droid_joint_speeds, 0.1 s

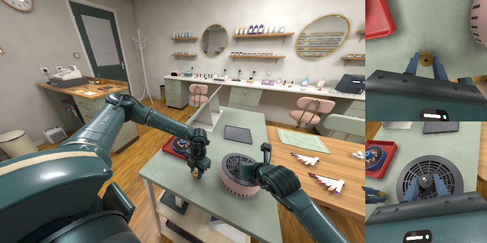R joints 45 10 -57 98 -158 67 29, 536 78 102, 62 46 -64, 59 -80 0, 37. L joints 95 51 -118 108 -94 66 46, 426 240 28, 0 0 -100, -19 -98 0, 34. Torso joints 375. Base. Head 39 30. Camera 100 57 527, 67 54 -51, 63 -78 0

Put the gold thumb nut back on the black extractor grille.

[0.01, 0.00, 0.00, 0.03, 0.01, 0.03, 0.01, 0.43, 0.34, 0.14, 0.25, 0.15, 0.36, 0.44, 1.20, 1.00, 0.000, 0.000, 0.000, 0.00, 0.00, 0.00]
